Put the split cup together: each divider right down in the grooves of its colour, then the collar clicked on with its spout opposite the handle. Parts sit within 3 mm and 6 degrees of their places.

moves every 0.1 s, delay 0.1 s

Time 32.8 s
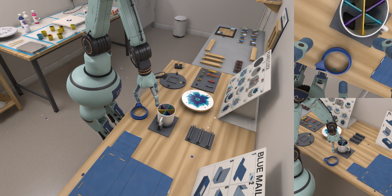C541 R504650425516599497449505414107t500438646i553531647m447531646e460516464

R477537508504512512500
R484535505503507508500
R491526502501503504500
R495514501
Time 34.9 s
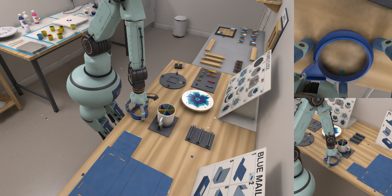C541 R490678429500600500435500424102t500442646i552530647m448530646e478530446

Rt500501500i496498500m505497500
Rt500496500i499499500m502499500
Rt500509500i484490499m516491499
Rt500523498i468482494m532482494
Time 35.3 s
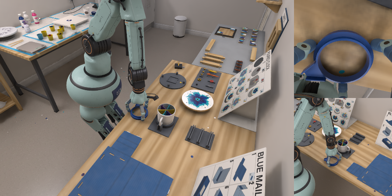C541 R490678429500600500435500424098t500443646i550528647m451528646e478530446

Rt500532495i458477488m542477488
Rt500531494
R500495500
R500485500
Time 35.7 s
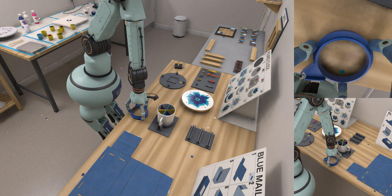C541 R490678429500600500435500424093t500446647i548527647m453526646e478530446

R500471500
R499457500
R504451498500503500500
R515451493500509500500
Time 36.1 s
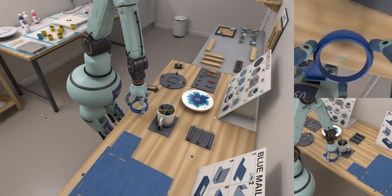C541 R491663428501600500435500424093t500446647i548527647m453527646e469522454

R531462486500516501500
R546481479500523501500
R555496475500527500500
R554502476500527500500
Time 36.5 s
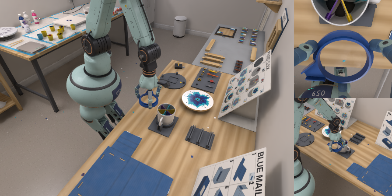C541 R506650422500600499417500445093t500446647i548527647m453527646e465518461

R547502480500524499500
R534502485500517499500
R521501491500511499500
R508500496
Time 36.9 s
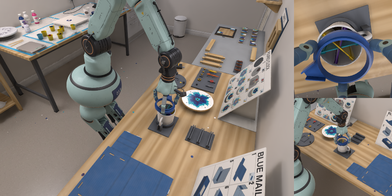C541 R525651414499600500404499473093t500446647i548527647m453527646e476525454

hold
hold
Ri458478488
R501504501500499499500
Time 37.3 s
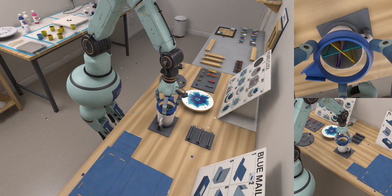C541 R526651414500600500403500476093t500446647i548527647m453527646e477526453

R501510504499497499500
R500512504499497499500
R500510502
R500508501
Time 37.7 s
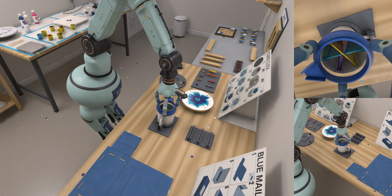C541 R526654415501600499404501473093t500447647i548527647m453527646e478527453

R501508500i458478488m542479488
R500508500
R500508500
R500506501
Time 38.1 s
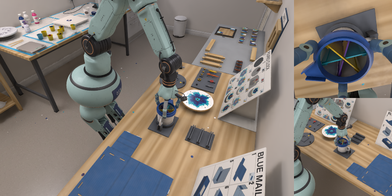C541 R526658415501600499404501472093t500447646i548527647m453527646e480529452

hold
R500504501
R500502501
R499499501
R500497500
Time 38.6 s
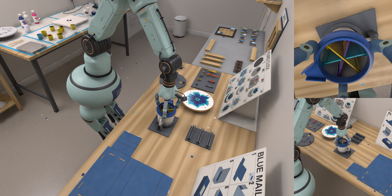C541 R526658415501600499404501473093t500447646i548527647m453527646e480529451

R500497500
hold
Ri457479488
R500499500
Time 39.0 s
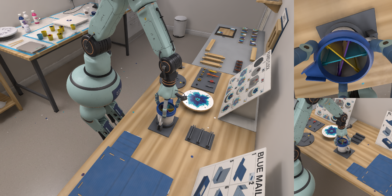C541 R526657415501600499404501472093t500447646i548527647m453527646e479528452

hold
hold
R500502500t500522497i467483493m533483493
R500504500t500507500i488494500m512494500
Rt500499500i501500500m499500500
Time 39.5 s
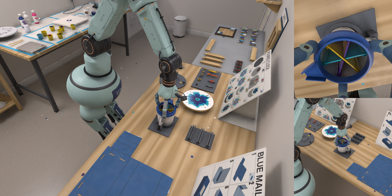C541 R526657415501600499404501473093t500447646i548528647m452527647e480528452

Rt500497500i502501500m497501500
Rt500495500i504502500m496502500
R500498500t500485500i512507500m488507500
R500490500t500487500i512508500m490506500
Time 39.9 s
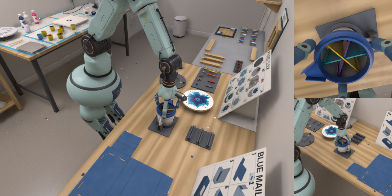C541 R526658415501600499404501473102t500442647i552530647m449529647e480529452

R500482500t500492500i506504500m494504500
R499475501i500500499
R497469502i498498500
R491466506
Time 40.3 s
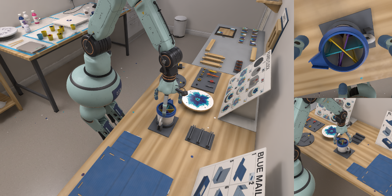C541 R526649415502600499404501472121t500432647i560535647m441534647e476525454

R485466510
R485474511
R488483509
R493491505
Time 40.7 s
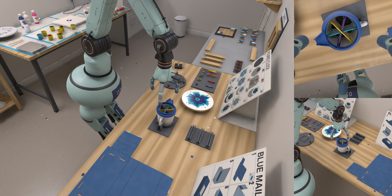C541 R520636419502600499404502472121t500431647i559534647m441534647e466518462

hold
hold
hold
hold
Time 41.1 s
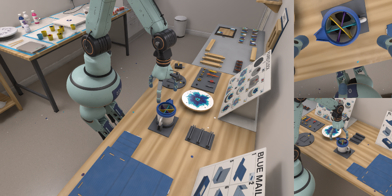C541 R519634420502600499404501472121t500431647i559534647m441534647e464517464

hold
hold
hold
hold
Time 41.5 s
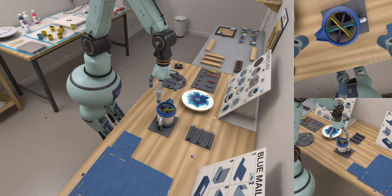C541 R519634420502600499404501472121t500431647i559534647m441534647e464517464

hold
hold
hold
hold
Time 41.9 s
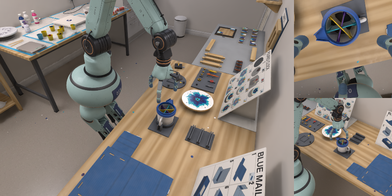C541 R519634420502600499404501472121t500431647i559534647m441534647e464517464

done
